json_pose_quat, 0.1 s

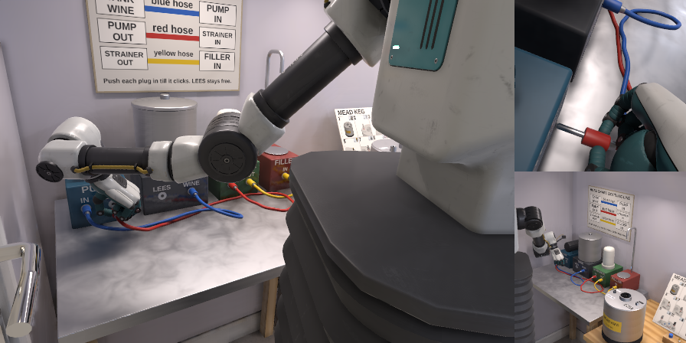R 477 -426 36, 31 -13 -94, -92 -28 -26, 4, tips 18 33 106, 18 59 108, 7 45 63, -10 43 56, -22 42 51. Base. Camera 234 284 433, -11 -93 -35, -99 9 6
{"arm": {"position": [0.477, -0.426, 0.036], "rotation": [0.041, -0.782, 0.600, -0.163], "gripper": 0.004, "thumb": [0.018, 0.033, 0.106], "index": [0.018, 0.059, 0.108], "middle": [0.007, 0.045, 0.063], "ring": [-0.010, 0.043, 0.056], "little": [-0.022, 0.042, 0.051]}, "base": [0.000, 0.000, 0.000]}

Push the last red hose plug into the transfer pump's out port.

{"arm": {"position": [0.477, -0.427, 0.037], "rotation": [0.041, -0.782, 0.601, -0.163], "gripper": 0.000, "thumb": [0.019, 0.052, 0.095], "index": [0.022, 0.040, 0.096], "middle": [0.007, 0.044, 0.064], "ring": [-0.011, 0.044, 0.055], "little": [-0.021, 0.041, 0.051]}}
